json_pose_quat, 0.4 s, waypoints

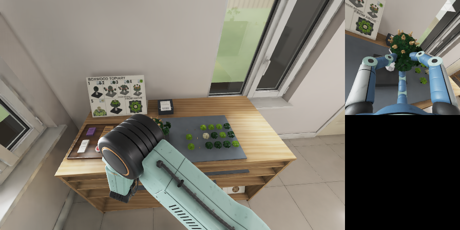R 517 149 948, 83 -56 -3, -56 -83 0, 32, tips 0 -21 145, 21 13 146, -23 13 146. Base. Head -20 42. Camera 51 181 1526, 70 -25 -67, -34 -94 0
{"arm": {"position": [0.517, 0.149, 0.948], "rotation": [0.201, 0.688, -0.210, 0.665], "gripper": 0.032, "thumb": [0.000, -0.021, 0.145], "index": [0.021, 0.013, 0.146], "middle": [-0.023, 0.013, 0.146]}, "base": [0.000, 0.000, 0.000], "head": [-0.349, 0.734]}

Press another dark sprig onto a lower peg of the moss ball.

{"arm": {"position": [0.524, 0.145, 0.947], "gripper": 0.018, "thumb": [0.000, -0.005, 0.139], "index": [-0.004, 0.004, 0.132], "middle": [0.003, 0.002, 0.133]}, "head": [-0.346, 0.735]}
